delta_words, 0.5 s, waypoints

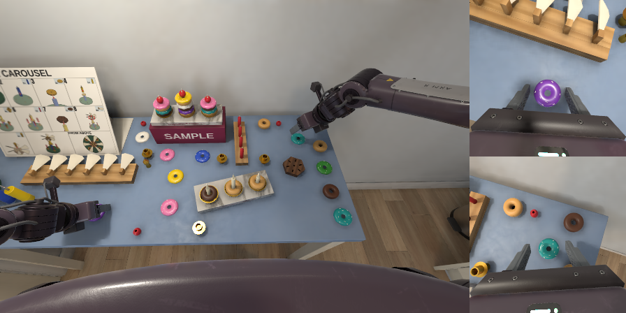R 250 562 505, -17 91 38, 91 0 41, 70. L -436 612 207, -10 90 41, 97 0 25, 70. Base. Head -2 56. Camera 627, 0 83 56, 100 0 0

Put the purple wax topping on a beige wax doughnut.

R right 0 L down 1 away 1 ccw 1 close 5 B500500500
